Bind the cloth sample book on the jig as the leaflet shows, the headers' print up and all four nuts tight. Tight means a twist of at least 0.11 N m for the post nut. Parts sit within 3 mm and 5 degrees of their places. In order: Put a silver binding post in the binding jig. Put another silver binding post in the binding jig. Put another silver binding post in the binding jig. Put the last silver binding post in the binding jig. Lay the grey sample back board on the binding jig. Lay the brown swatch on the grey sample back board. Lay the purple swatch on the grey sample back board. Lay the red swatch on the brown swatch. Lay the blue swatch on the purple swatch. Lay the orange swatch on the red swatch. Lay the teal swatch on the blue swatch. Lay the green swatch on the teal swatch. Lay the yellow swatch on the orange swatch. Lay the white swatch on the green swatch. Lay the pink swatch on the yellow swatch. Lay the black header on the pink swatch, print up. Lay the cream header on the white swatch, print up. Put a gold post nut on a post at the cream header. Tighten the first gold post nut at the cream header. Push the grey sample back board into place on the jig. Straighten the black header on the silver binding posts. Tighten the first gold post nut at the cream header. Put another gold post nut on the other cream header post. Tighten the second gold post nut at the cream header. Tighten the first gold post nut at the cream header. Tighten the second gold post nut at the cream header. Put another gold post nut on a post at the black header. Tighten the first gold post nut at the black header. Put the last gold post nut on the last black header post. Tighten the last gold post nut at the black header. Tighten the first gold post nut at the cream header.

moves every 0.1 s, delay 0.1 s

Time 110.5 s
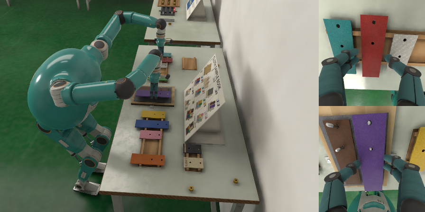C540 R491729551498600500494500400051t500465645i512534647m488534647e459673484 L500732661500600500493500400060t500539646i512462647m488462647e431674690

R500506500
R500506500
R500506500
R500505500
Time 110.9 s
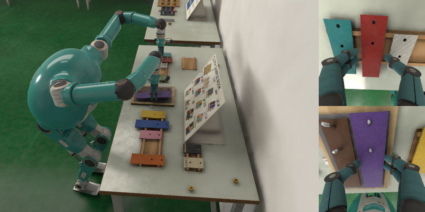C540 R491731551498600500494500400051t500465645i512534647m488534647e459675484 L500732661500600500494500400060t500539646i512462647m488462647e431674690

R500503500
hold
hold
hold
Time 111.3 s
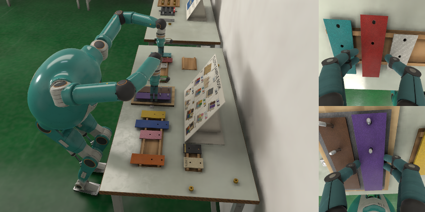C540 R491733551498600500494500400051t500465645i512534647m488534647e459676484 L500732661500600500494500400060t500539646i512462647m488462647e431674690

Rt500510498m500491498
hold
hold
Rt500505499i500496499m500496499
Rt500501500i500500501m500500501
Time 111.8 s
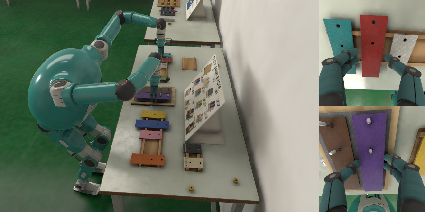C540 R491733551498600500494500400051t500465645i512534647m488534647e459676484 L500732661500600500494500400060t500539646i512462647m488462647e431674690

Rt500499500i500502500m500502500
Rt500497500i500503500m500503500
Rt500496500i500504500m500504500
hold
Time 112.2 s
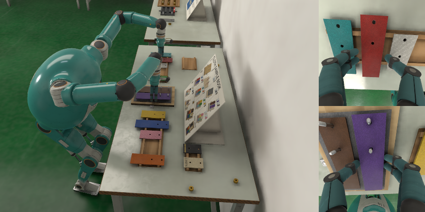C540 R491733551498600500494500400056t500463645i512536647m488536647e459676484 L500732661500600500493500400060t500539646i512462647m488462647e431674690

Ri500502500m500503500
hold
Rt500498500
hold
hold
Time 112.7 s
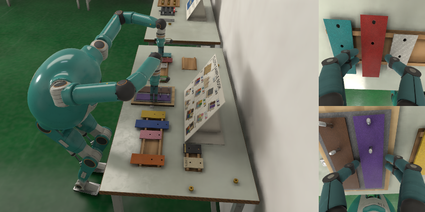C540 R491733551498600500494500400061t500461645i512539647m488540647e459676484 L500732661500600500493500400060t500539646i512462647m488462647e431674690

hold
R500490500t500498500
R500480501
R500477500t500499500
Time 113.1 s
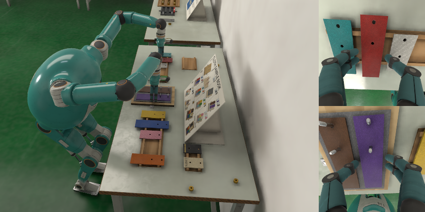C540 R491731551498600500494500400062t500460645i512539647m488540647e459675484 L500732661500600500493500400060t500539646i512462647m488462647e431674690

R499479497t500501500i500499499m500499499
R499486483
R500493468e491494474
R499496460t500501500m500499500
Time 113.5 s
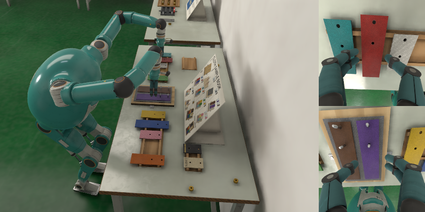C540 R490722548498600500494500400062t500460645i512538646m488539647e458671482 L500732661500600500494500400060t500539646i512462647m488462647e431674690

R498496459
R499501457
R500507454499501499500
R500510453
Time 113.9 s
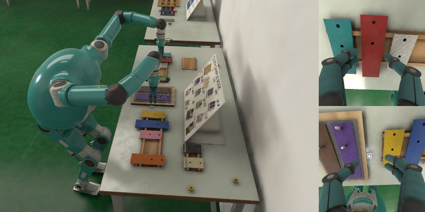C540 R490721530498600500494500400060t500460645i512538646m488538647e452671467 L500732661500600500494500400060t500539646i512462647m488462647e431674690

R500510454500500500500
R499511455500500499500e478505469
R499511457e478504472
R499509468e484505480
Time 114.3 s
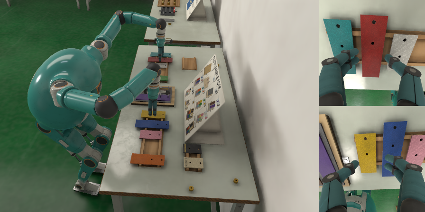C540 R490726509500600500493500400060t500460645i512538646m488538647e443674452 L500732661500600500493500400060t500539646i512462647m488462647e431675690

R499509480e490504488
R499511485500500500500
R499510487
R499506492
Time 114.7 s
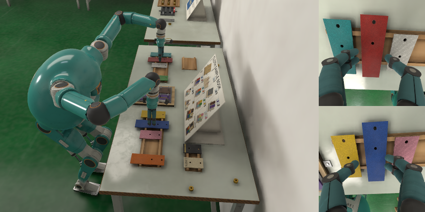C540 R489730498500600500493500400060t500460645i512538646m488538647e437676445 L500732661500600500493500400060t500539646i512462647m488462647e431675690

hold
hold
hold
hold
